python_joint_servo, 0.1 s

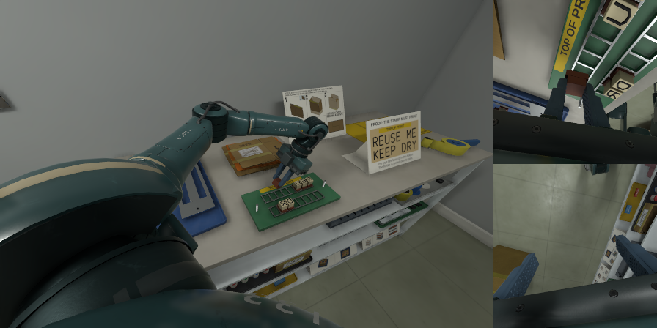R joints -4 110 28 125 -60 96 -137, 306 -329 1147, 0 0 -100, 0 100 0, 110. L joints 88 37 -98 75 -88 105 24, 487 277 956, -33 23 -92, -27 -95 -14, 24. Torso joints 426. Base. Head 44 38. Camera 91 60 1367, 57 55 -61, 70 -72 0
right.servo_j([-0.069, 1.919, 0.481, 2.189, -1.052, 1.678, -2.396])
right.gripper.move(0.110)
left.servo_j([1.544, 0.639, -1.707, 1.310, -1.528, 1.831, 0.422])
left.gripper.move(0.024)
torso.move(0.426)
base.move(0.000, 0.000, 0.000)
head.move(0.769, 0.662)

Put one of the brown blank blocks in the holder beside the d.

right.servo_j([-0.073, 1.910, 0.473, 2.199, -1.065, 1.670, -2.392])
left.servo_j([1.571, 0.484, -1.764, 1.245, -1.471, 1.821, 0.412])
left.gripper.move(0.011)
torso.move(0.432)
head.move(0.766, 0.662)
